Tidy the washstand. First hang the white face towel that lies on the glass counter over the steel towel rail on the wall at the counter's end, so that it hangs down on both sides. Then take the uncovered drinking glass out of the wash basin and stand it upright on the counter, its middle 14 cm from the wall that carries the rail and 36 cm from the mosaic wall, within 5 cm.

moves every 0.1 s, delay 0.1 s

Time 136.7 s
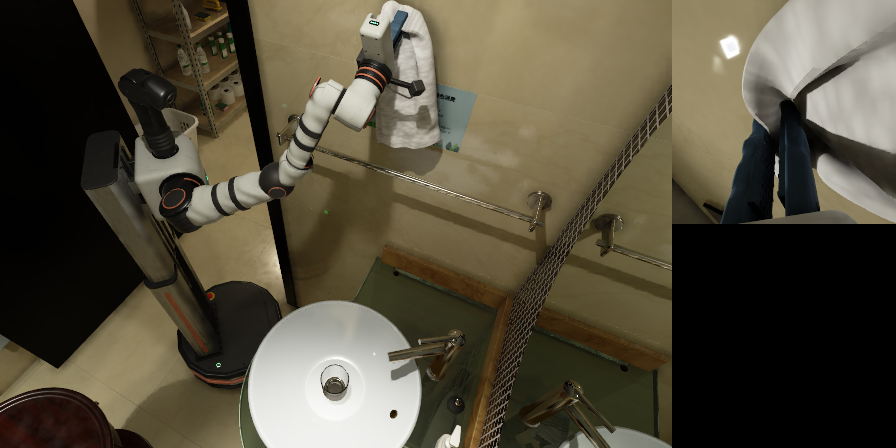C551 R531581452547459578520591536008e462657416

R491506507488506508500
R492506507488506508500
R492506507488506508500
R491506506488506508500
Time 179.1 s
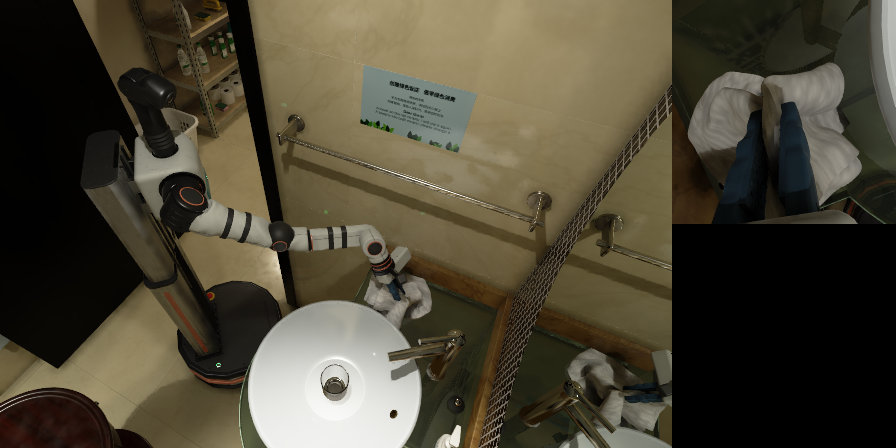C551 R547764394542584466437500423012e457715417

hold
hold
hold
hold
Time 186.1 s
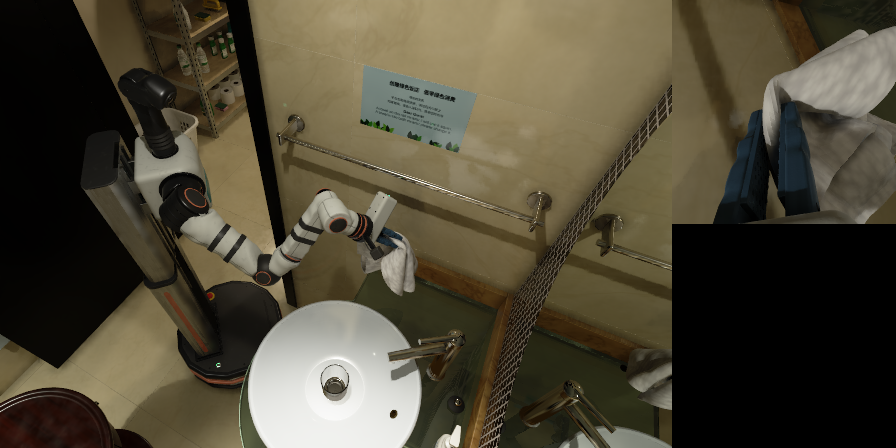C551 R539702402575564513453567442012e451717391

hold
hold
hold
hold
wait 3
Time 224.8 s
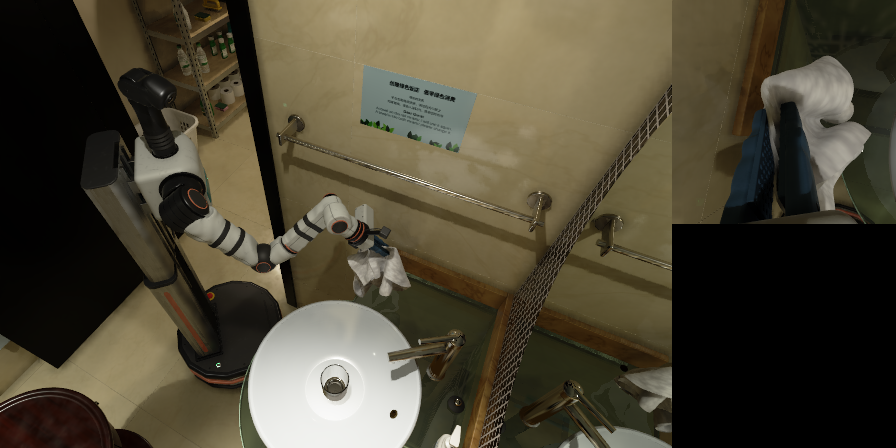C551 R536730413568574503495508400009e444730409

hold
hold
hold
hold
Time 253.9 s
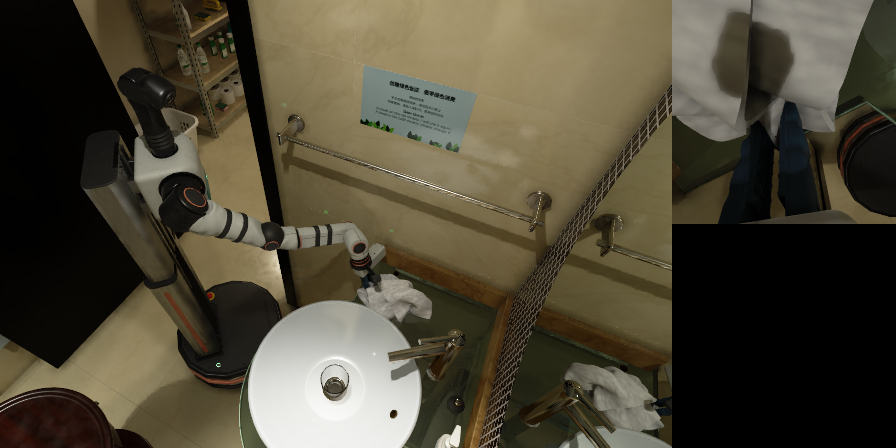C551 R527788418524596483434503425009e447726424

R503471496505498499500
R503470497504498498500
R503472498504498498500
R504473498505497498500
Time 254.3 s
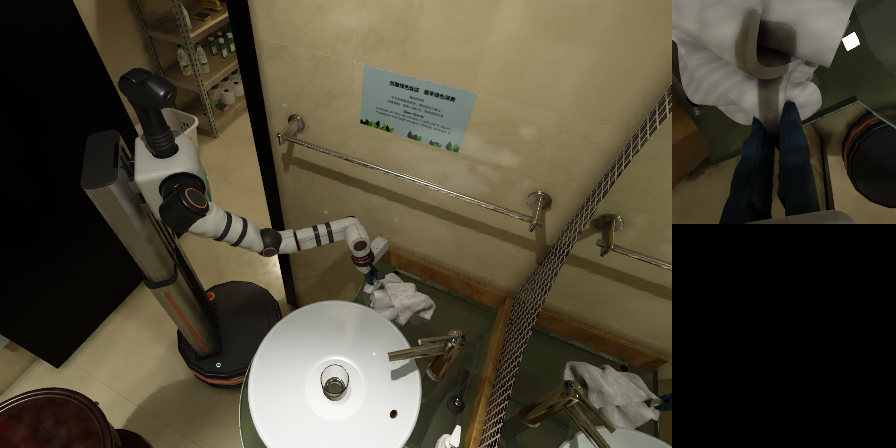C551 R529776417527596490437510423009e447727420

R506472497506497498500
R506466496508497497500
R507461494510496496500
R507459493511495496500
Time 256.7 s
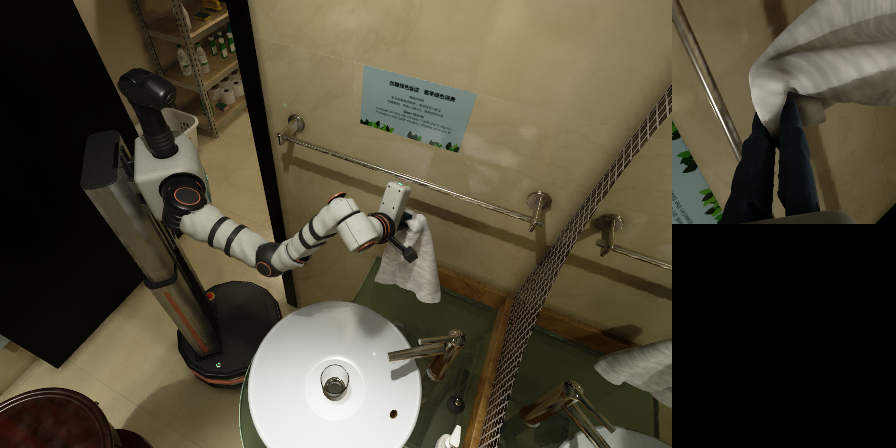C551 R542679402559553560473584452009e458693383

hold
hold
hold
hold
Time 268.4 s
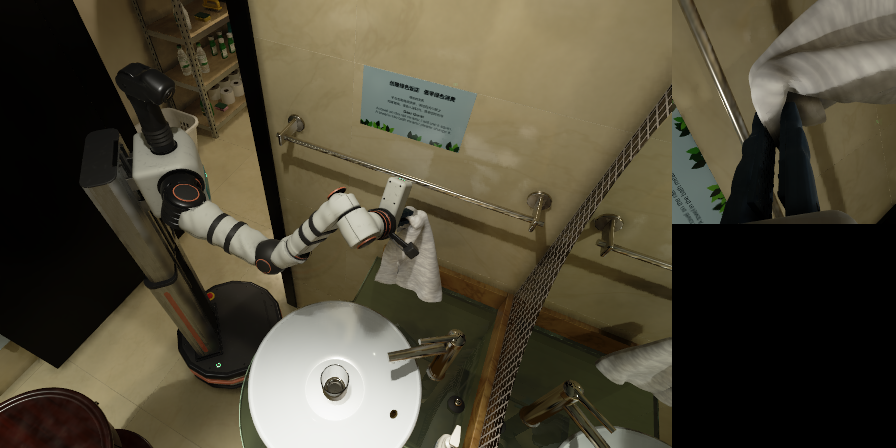C551 R542673402559553560473584452009e458688383

R499472501e501476501
R499475501e500477500
R499478501e499480498
R499478501501500499500e499480498
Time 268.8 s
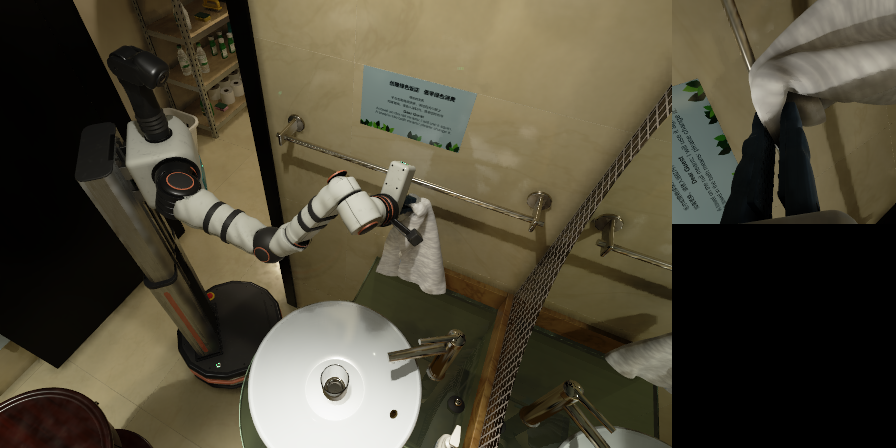C551 R542662402559553560473584452009e459677384

R498478501e499481498
R498480501e499482498
R498485501e497485496
Re496492495
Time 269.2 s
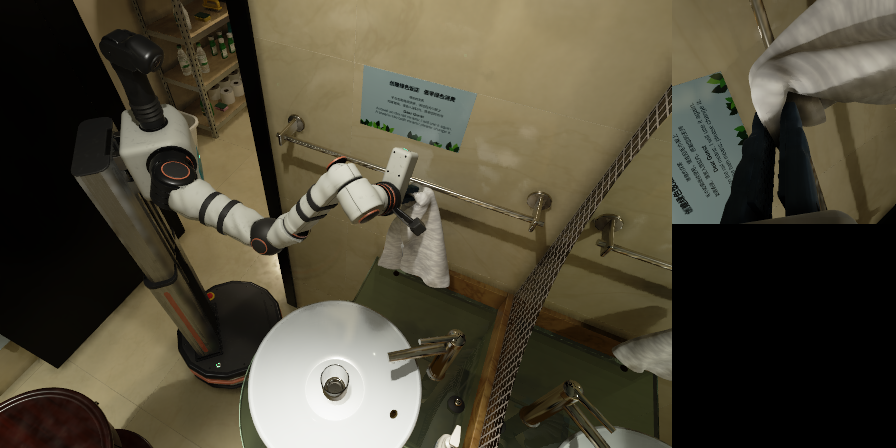C551 R542654402560553561473584453009e459669384

hold
hold
hold
hold
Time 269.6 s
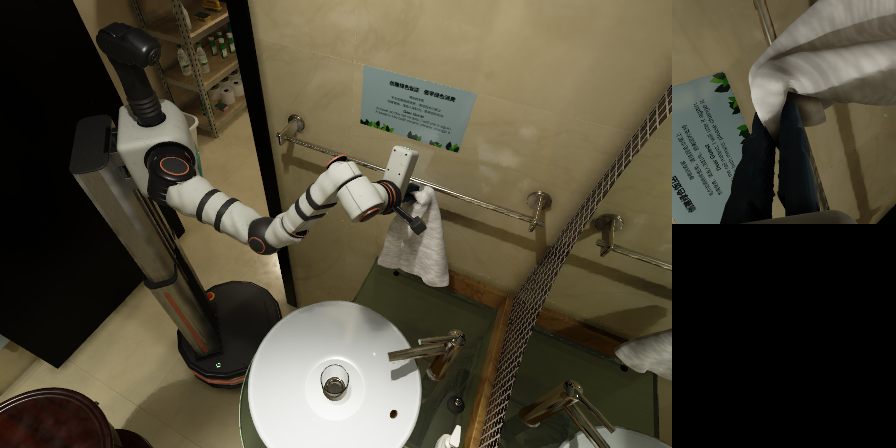C551 R542654401559553560473584453009e458669383

hold
hold
hold
R499498501
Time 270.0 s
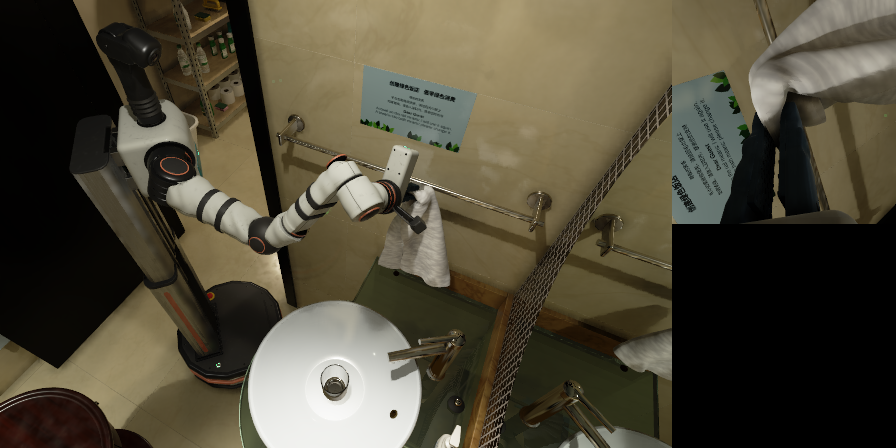C551 R542654402559553560473584453009e458669383

hold
hold
hold
hold
R493485501504499498500
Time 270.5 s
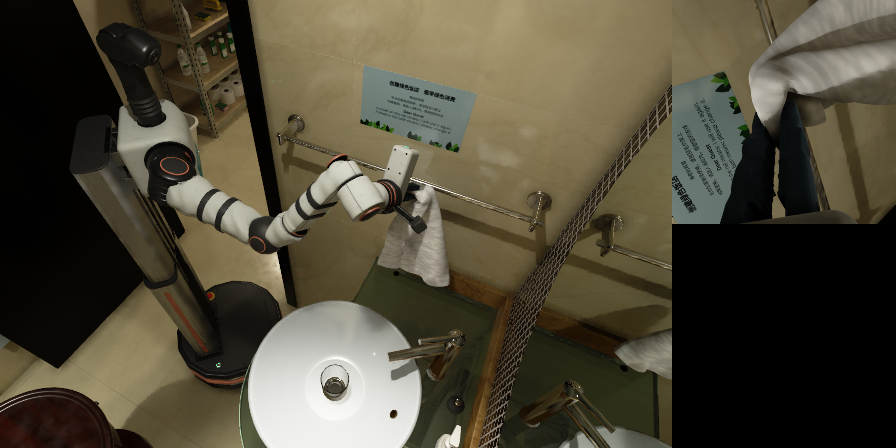C551 R542654402559553561473584453009e458669383

R488469501507498496500
R485456501509497495500
R484449501511496495500
R485447501512496495500
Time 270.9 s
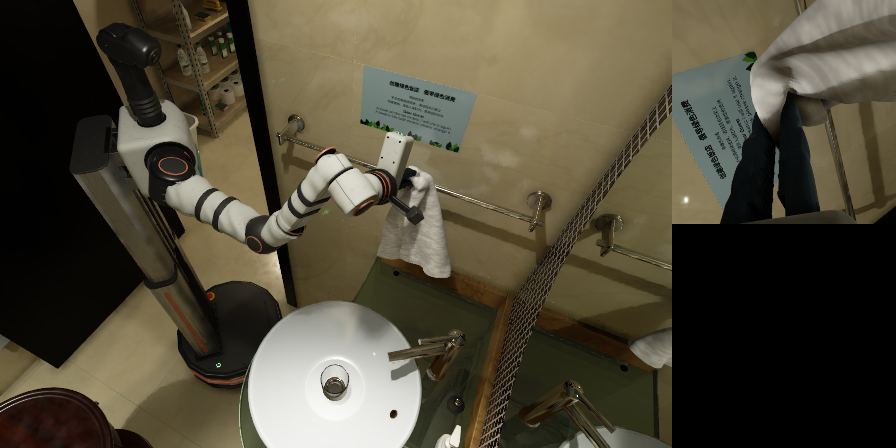C551 R537637402560541569480591463009e458663381

R485448501512496494500
R484450504512496494500
R484452507512496494500
R483452513513496493500
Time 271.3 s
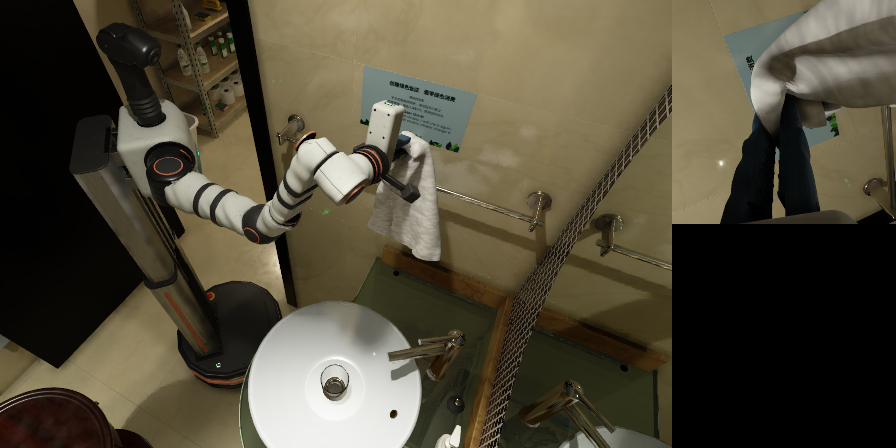C551 R531615403558524578489597478008e459654381

R482452517513496493500
R481453520512496494500
R480454521512496494500
R481455522513496493500
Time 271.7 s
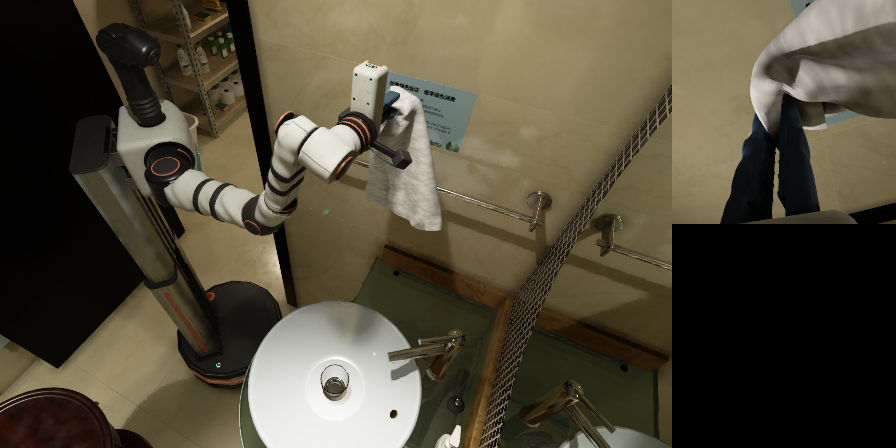C551 R523595411554505584498600495008e459649383

R484459523512496494500
R492470525509497495500
R501481527506497497500
R508490530504497498500
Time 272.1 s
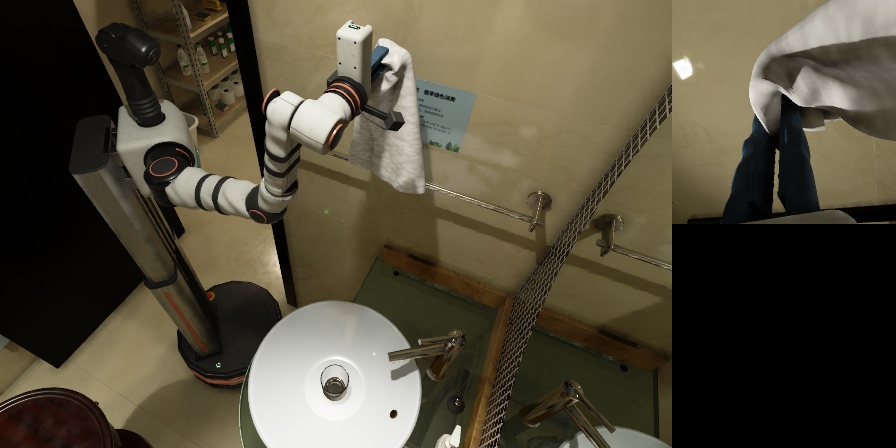C551 R520582421549491587504600508008e462646390

R512495530
R512498530502499499500
R510498530502499499500
R509499529502499499500
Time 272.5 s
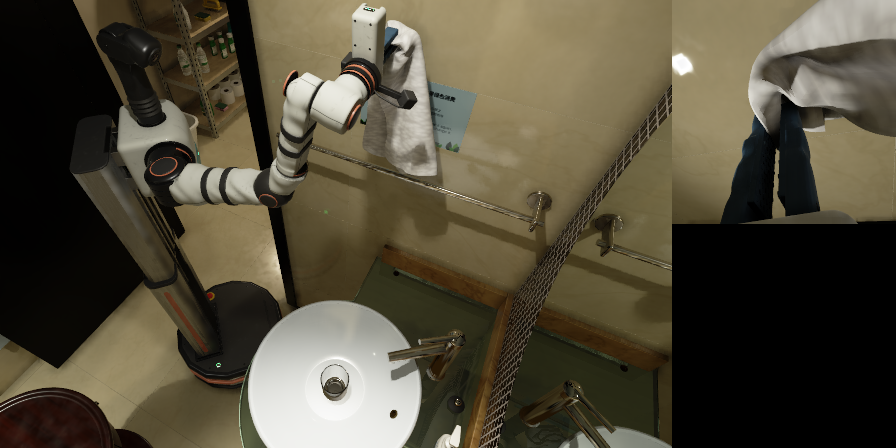C551 R526581434547488588505599510008e465645400

R509499527
R510500527501499499500
R511499527501498498500
R510499526
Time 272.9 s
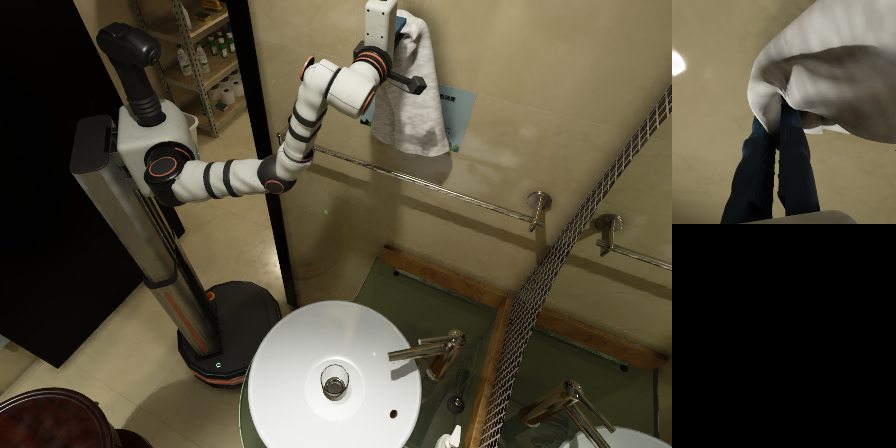C551 R531581446544487589506599511008e465642408

R508498522
R504499513501500500500
hold
hold
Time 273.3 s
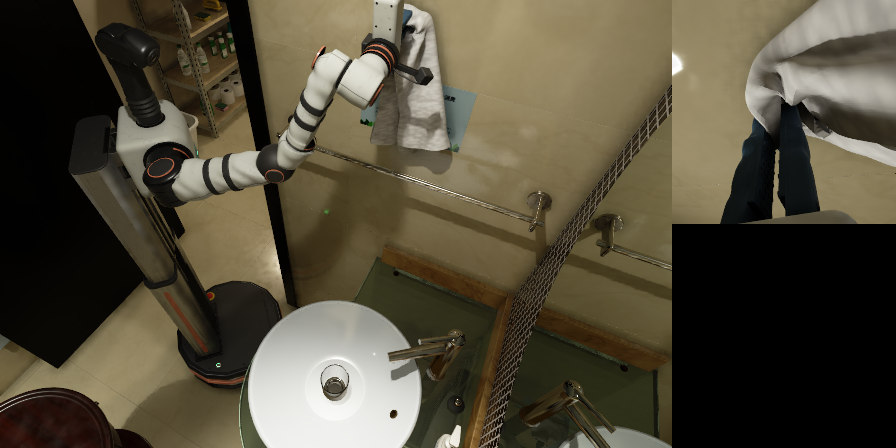C551 R533580451544486589506599513008e465640412

hold
R500500506
hold
hold
hold
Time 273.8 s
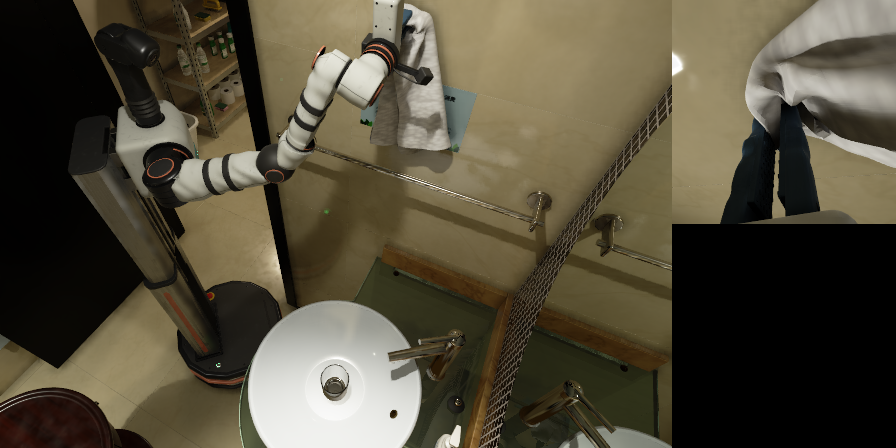C551 R533580451544486589506599512008e465640412

hold
hold
hold
hold
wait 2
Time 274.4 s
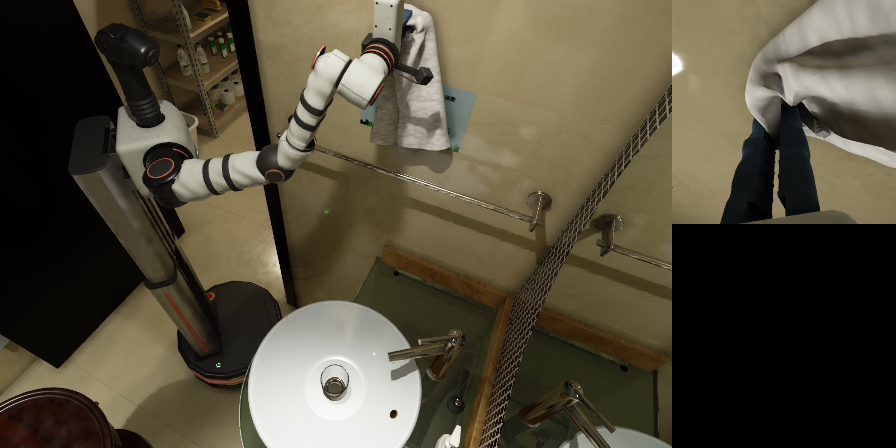C551 R533580451544486589506599513008e465640412

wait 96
R504502504503500498500
R508504502506500496500
R510506501508500496500
R511508500508501496500
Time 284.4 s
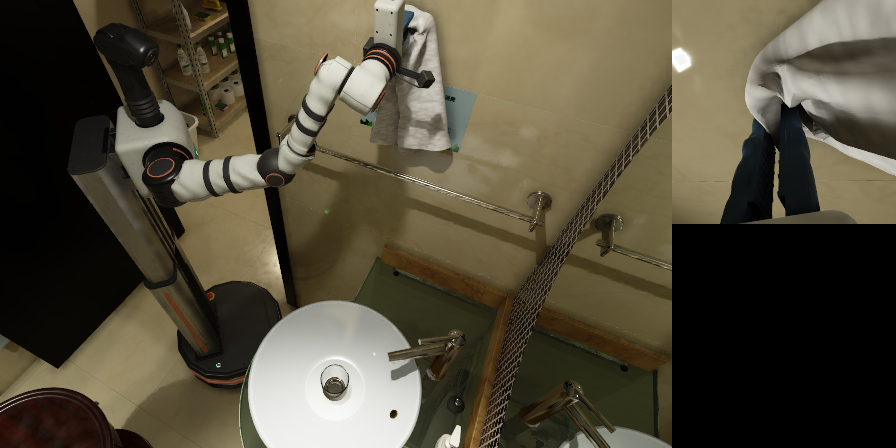C551 R535581450544478587510598520008e466644411

R511509500508501496500
R510508500508500496500
R510507500507500496500
R511507500507501497500
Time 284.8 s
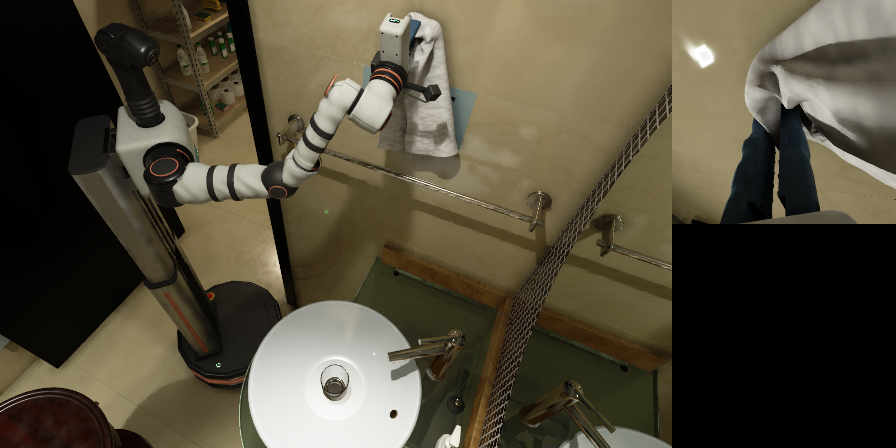C551 R539584448543466584517594530008e466651409

R510507501507501497500
R508507502506501497500
R506505503
hold
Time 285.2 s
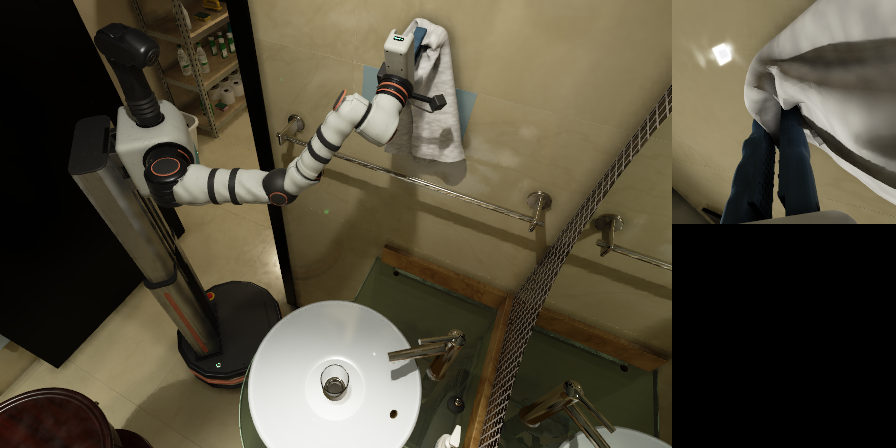C551 R542587447543457580520591537008e467655408

hold
hold
hold
hold
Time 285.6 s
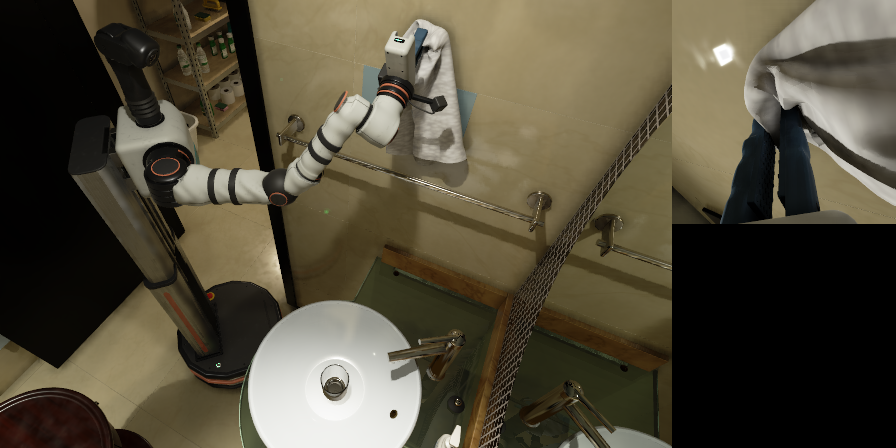C551 R542587447543458580520591537008e467655408

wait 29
R502509503
R502517502
R502521502
R502522501499499501500
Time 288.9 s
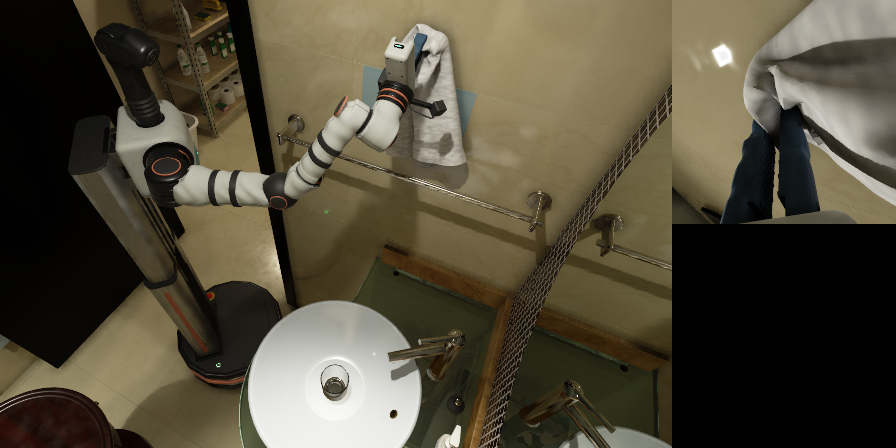C551 R542591446543458580520591537008e466660406

R502522500498499501500
R501522500497500501500
R502524500496500502500
R503528498493500503500
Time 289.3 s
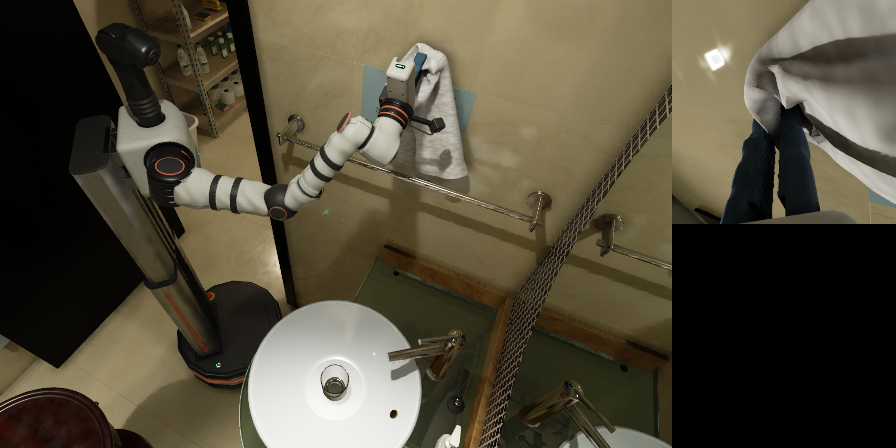C551 R544601445544461581518592534008e465665403

R504532496491500505500
R505534496489500506500
R505535495488501506500
R505533495488501506500
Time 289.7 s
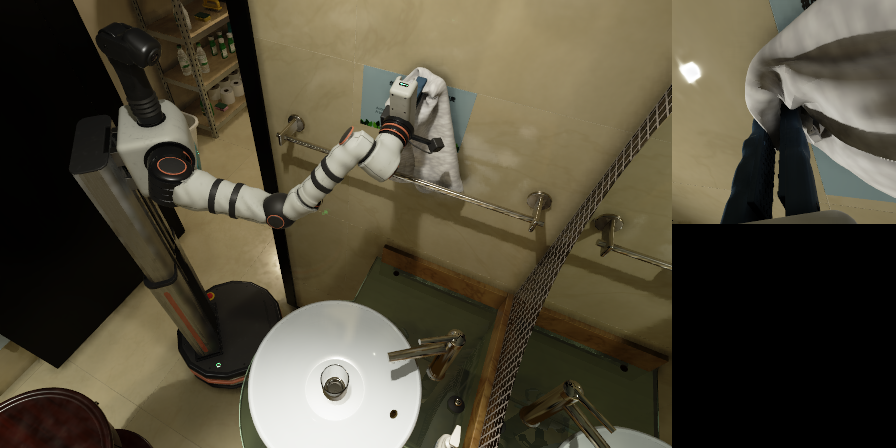C551 R546615443547475585512597522008e464669400

R504532496488501507500
R502532496487502507500
R502533495487502506500
R503532494488501506500
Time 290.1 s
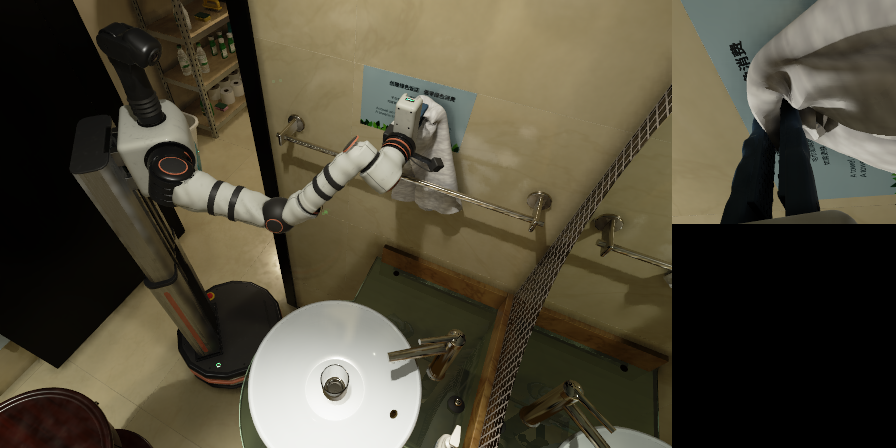C551 R549630440550495586502600504008e463670398

R503526494490501506500
R501519496493501504500
R499510499496501502500
hold
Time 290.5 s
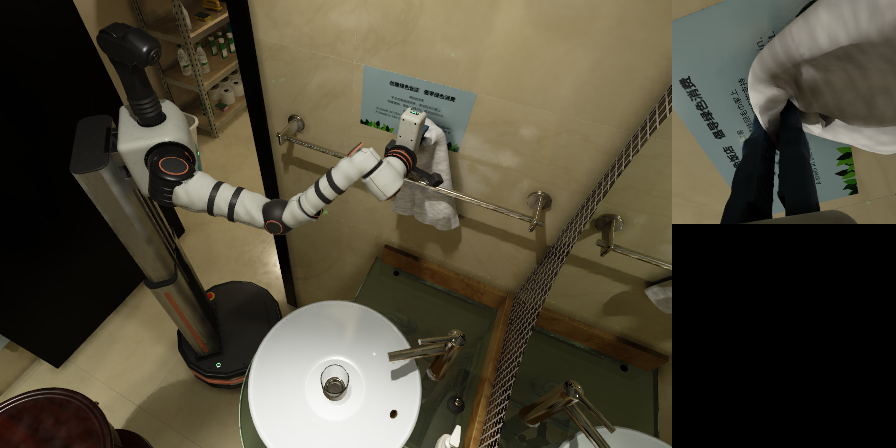C551 R551641438551509585495600492008e463671398

R497499501
hold
hold
hold
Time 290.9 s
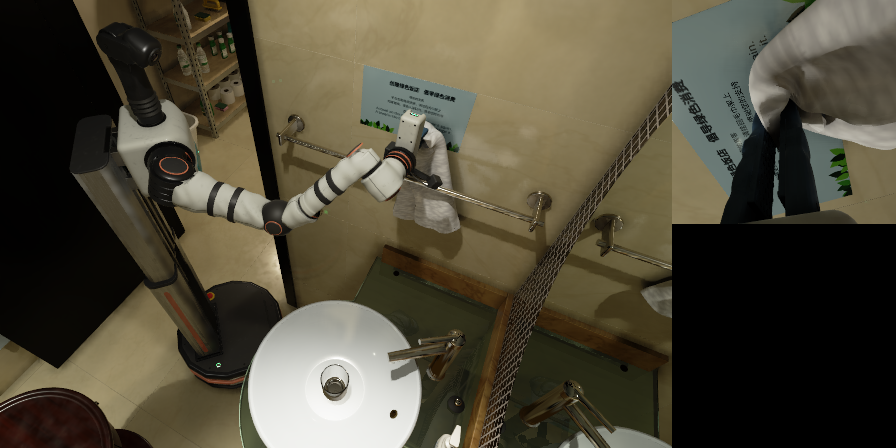C551 R550641437552510585495600492008e463671398

hold
hold
hold
hold
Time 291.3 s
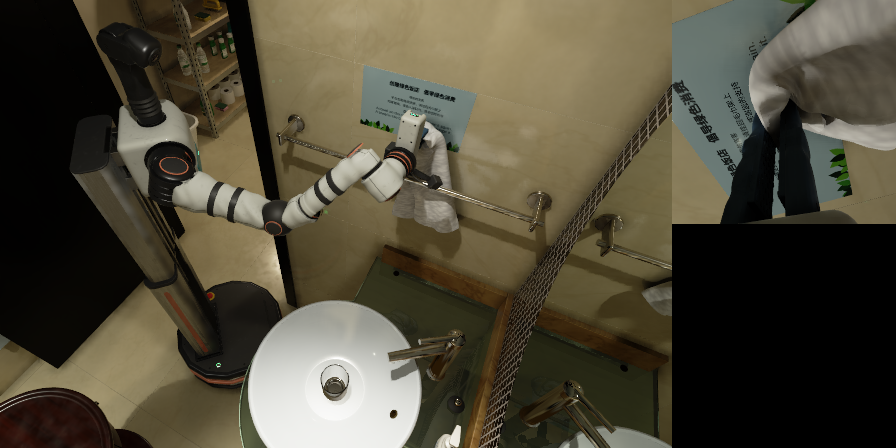C551 R550641437552510585495600492008e463671398

hold
hold
hold
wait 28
R494502492498500501500
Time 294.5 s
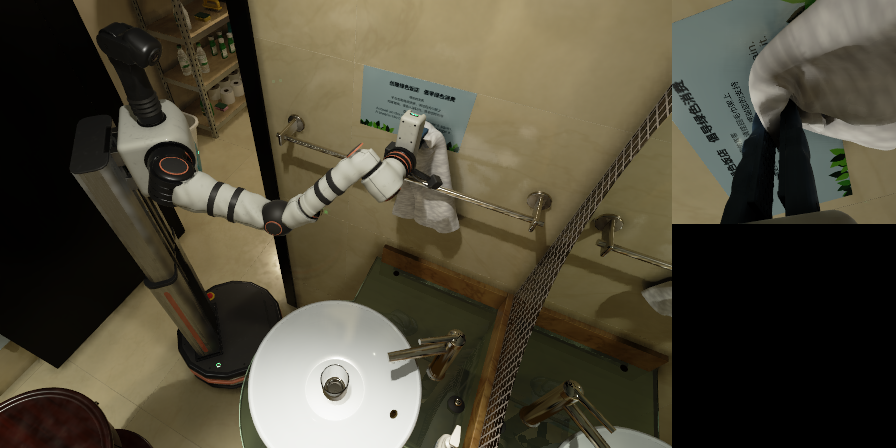C551 R550641437552510585495600492008e463671398

R491505481497501502500
R488507473496502502500
R487508470496502502500
R487511471495501502500
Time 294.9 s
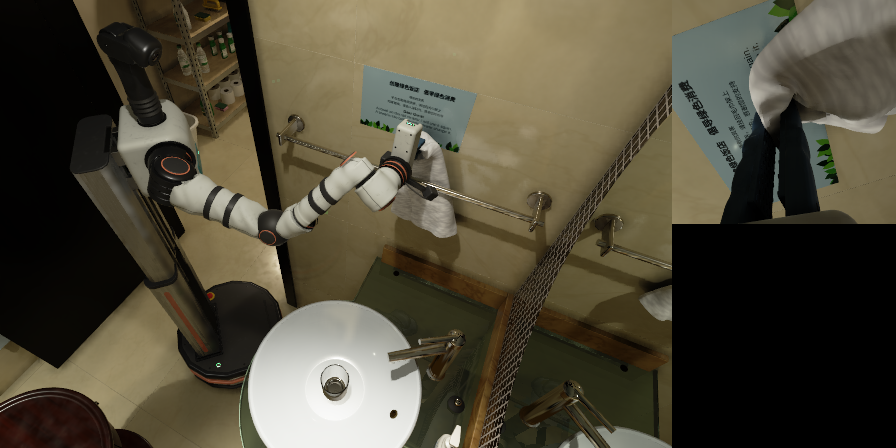C551 R546644427554515583492599488008e460674389

R488514473495501503500
R489518475495502504500
R491521476494503504500
R492523478494503504500
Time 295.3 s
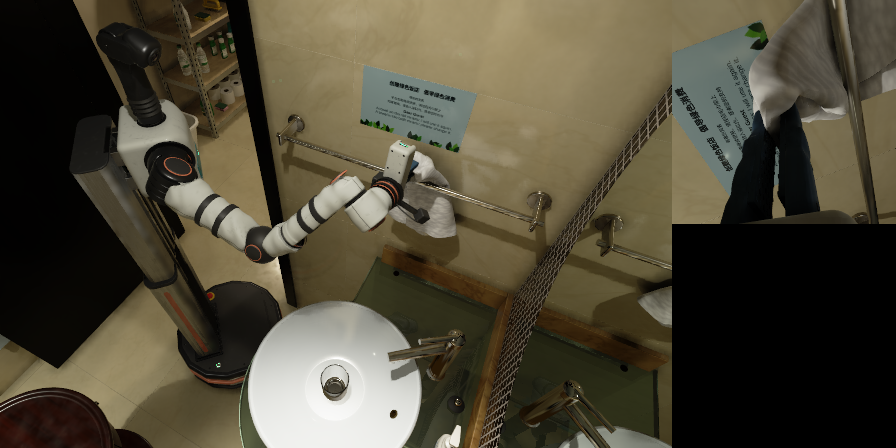C551 R542652415555523580487597481008e454675379

R493524481495503504500
R496525487495502503500
R499526493495502503500
R501526497495502503500
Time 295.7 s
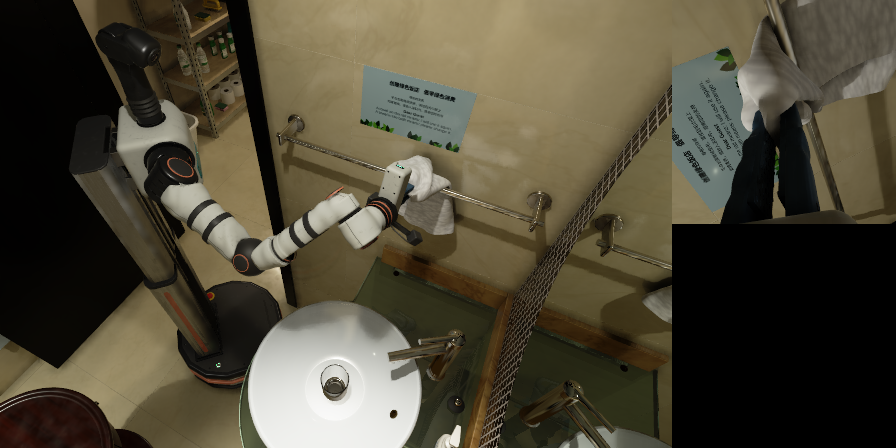C551 R541663409557531576481595475008e449678374

R502525499495502503500
R502523499496501503500
R501520498497501503500
R499511499
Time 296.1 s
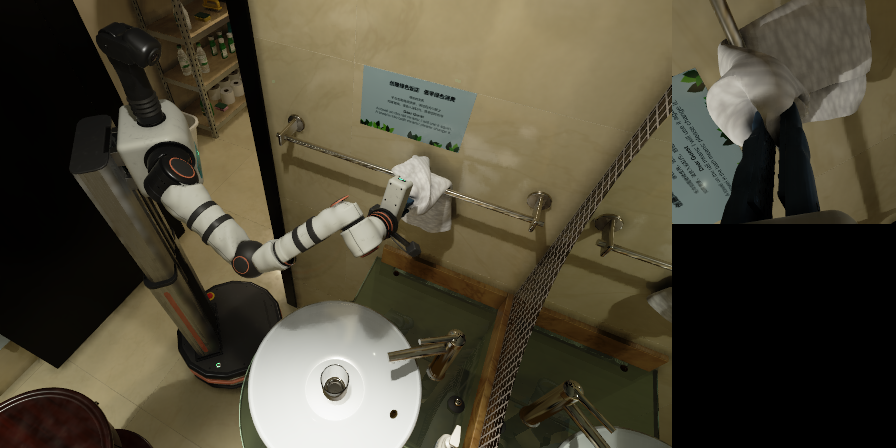C551 R543674408557537574477593471008e448681374

R498503500
hold
hold
hold
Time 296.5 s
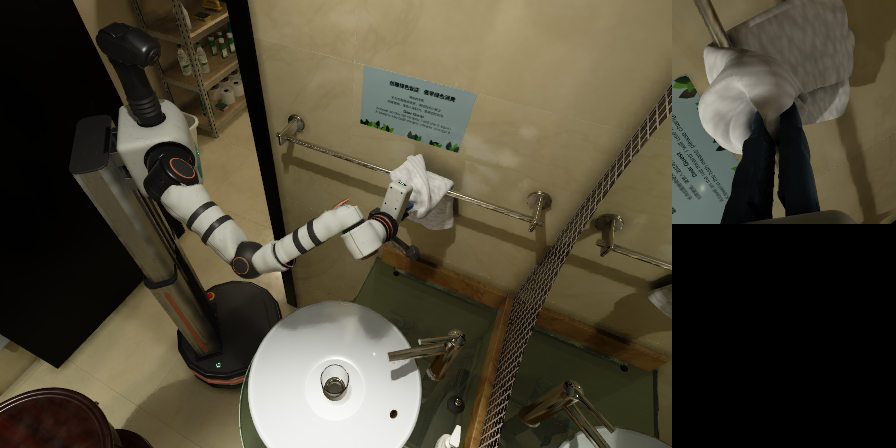C551 R543674408557537573477593471008e448681374

hold
hold
hold
hold
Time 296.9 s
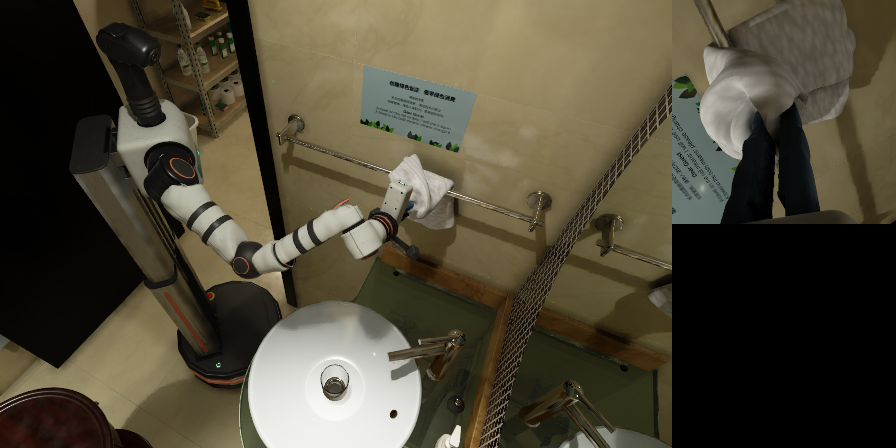C551 R543674407557537573477593471008e448681374

hold
hold
hold
hold
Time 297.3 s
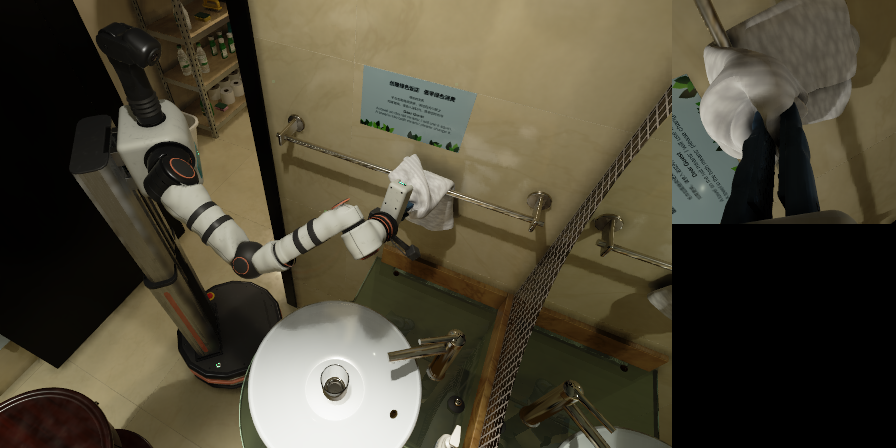C551 R543674408557537573477593471008e448681374

hold
hold
hold
hold
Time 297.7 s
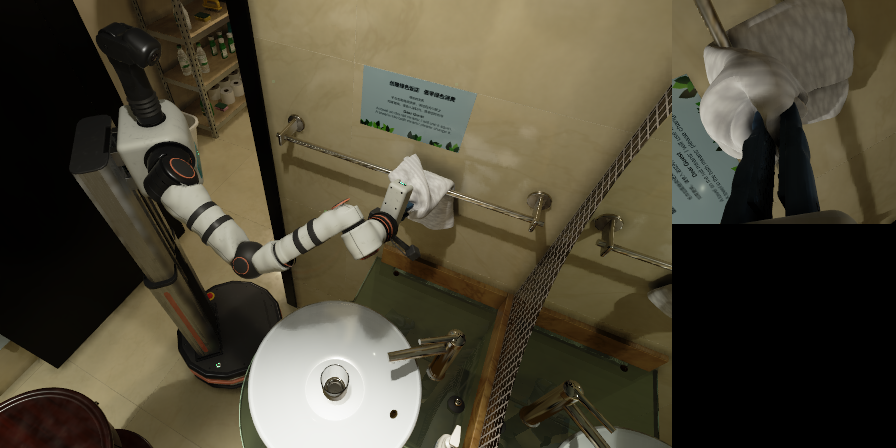C551 R543674408557537573477593471008e448681374

hold
hold
hold
hold
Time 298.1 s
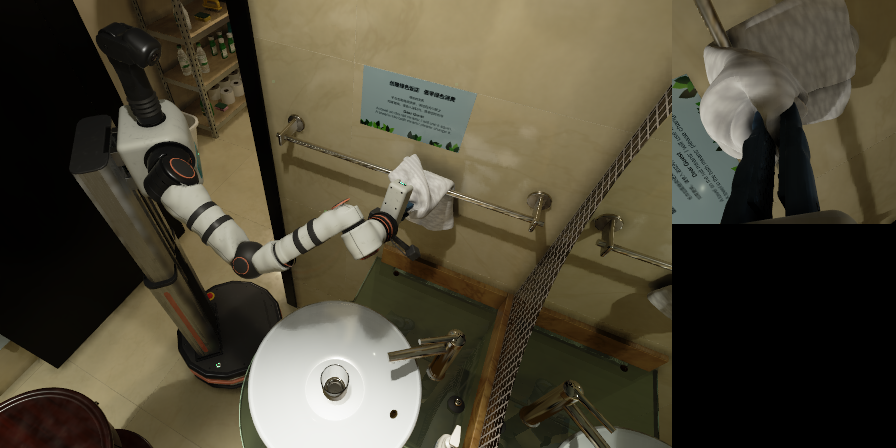C551 R543674408557537573477593471008e448681374

hold
hold
hold
hold
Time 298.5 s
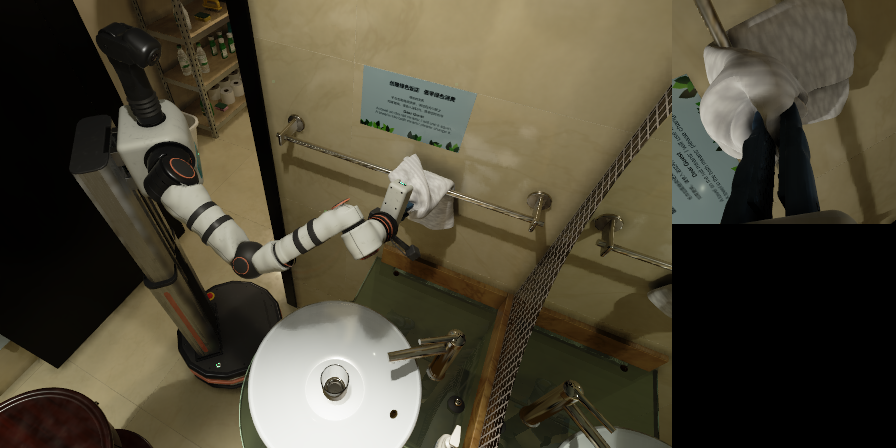C551 R543674408557537573477593471008e448681374

hold
hold
hold
hold
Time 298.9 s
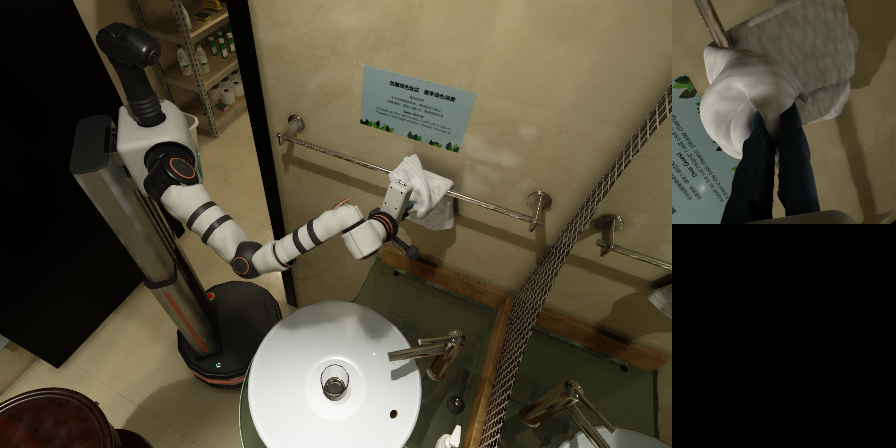C551 R543674408557537573477593471008e448681374

hold
hold
hold
hold
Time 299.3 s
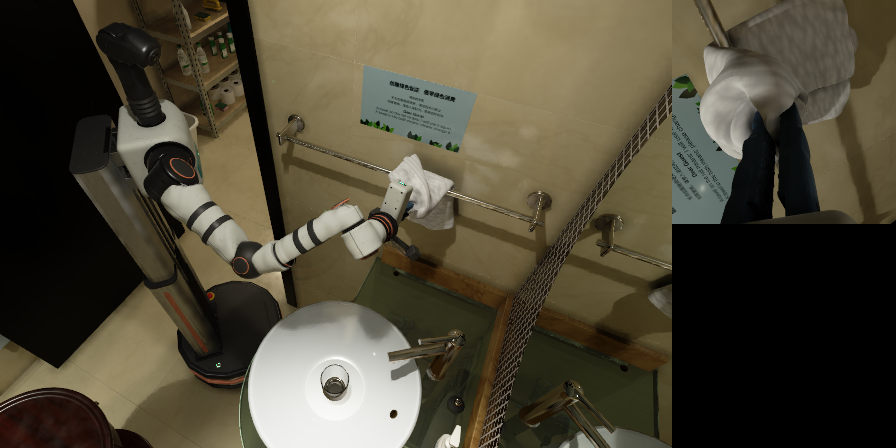C551 R543674408557537573477593471008e448681374

hold
hold
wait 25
R499505501
R500511501499501500500
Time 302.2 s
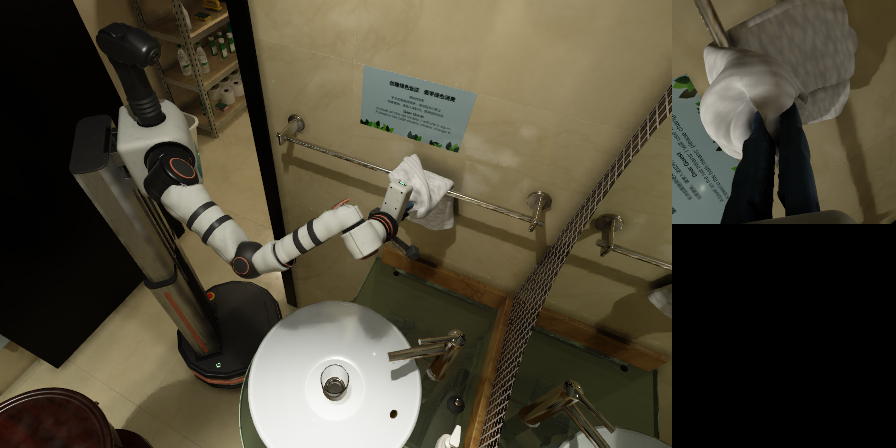C551 R543675408557537573477593471008e448681374

R500513501
R499513502
R499513502499500501500
R499512501
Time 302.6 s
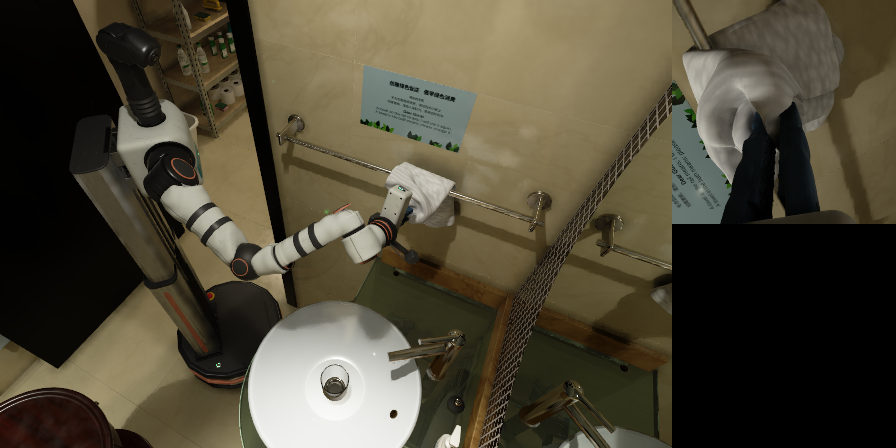C551 R543681408558537573477593471008e447683374

R499512502
R499511503
hold
R498501501
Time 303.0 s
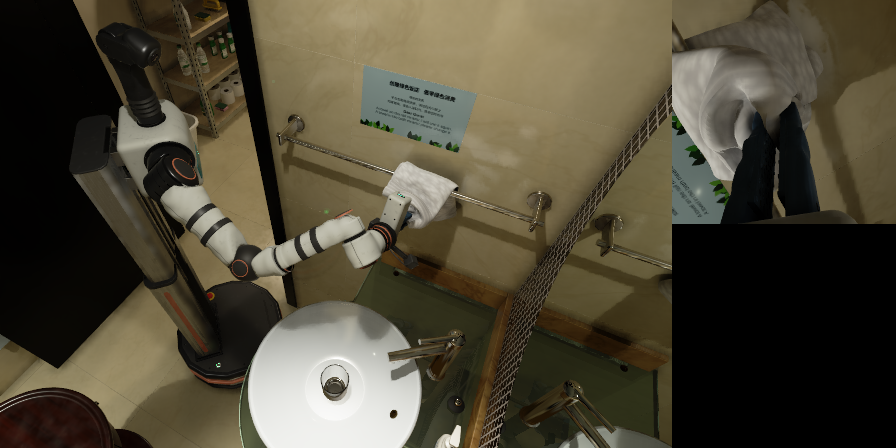C551 R544686408557538573477593470008e446685375

hold
hold
hold
R499500501
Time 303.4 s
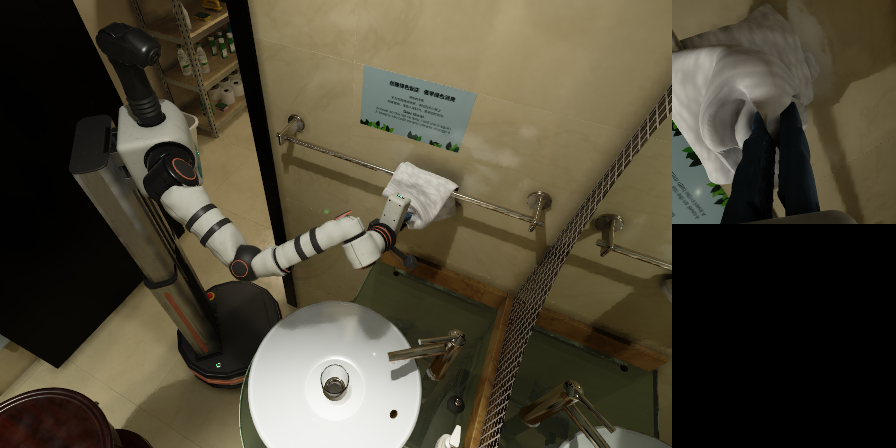C551 R543686408557538573477593470008e446685375

hold
hold
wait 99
R498499501499501500523
hold
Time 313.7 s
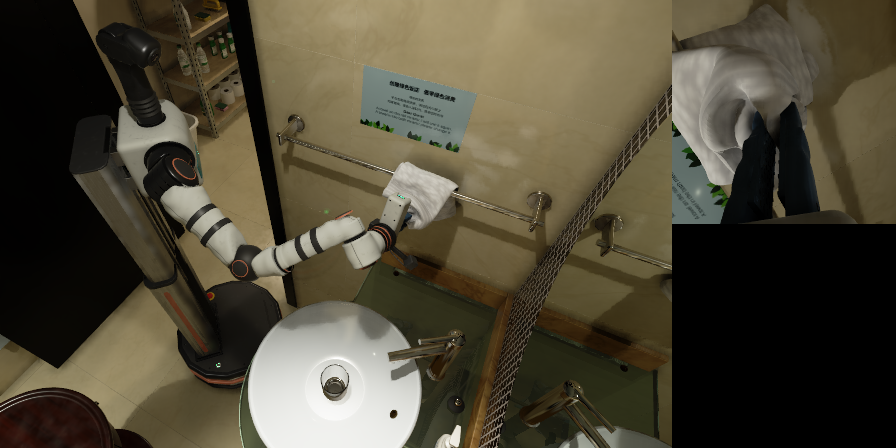C551 R544686409558538572477593470008e446685375

hold
hold
hold
R497500498
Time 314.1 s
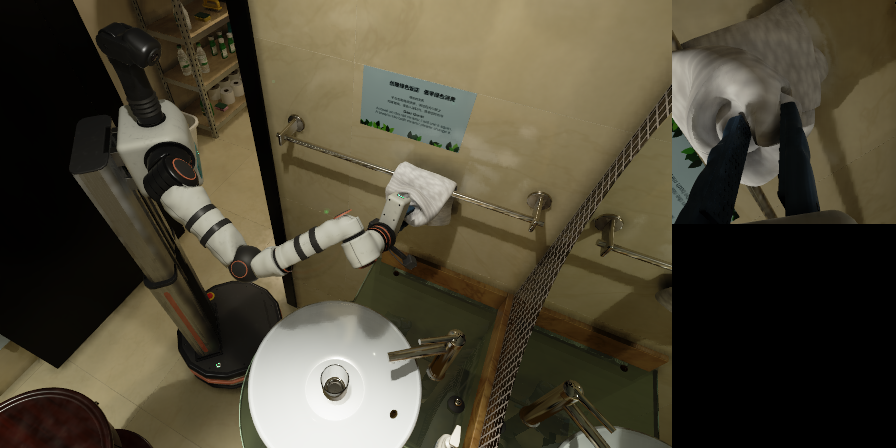C551 R543686409558538572476592470031e446685375

R493501493500500500504
R490501490499500501500
R490500488499500501504
R492502487498502501500
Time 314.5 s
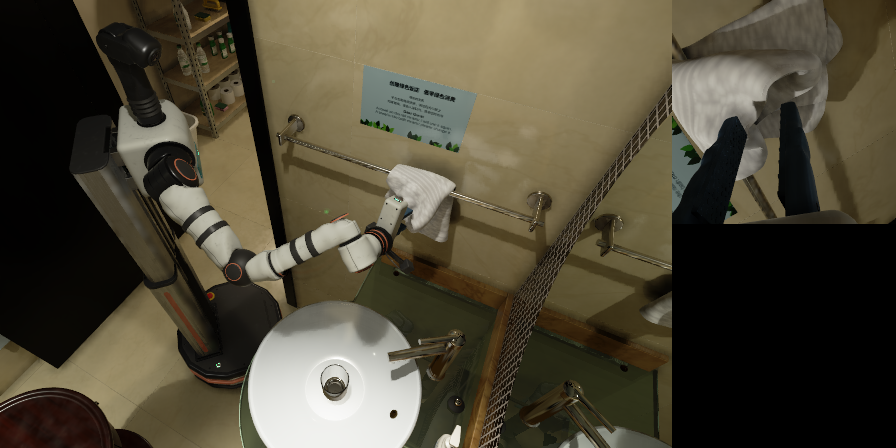C551 R541687404558539572475592469040e442683370

R494506485496504503505
R496509483493506504500
R497512481491508505506
R498513481491509506500
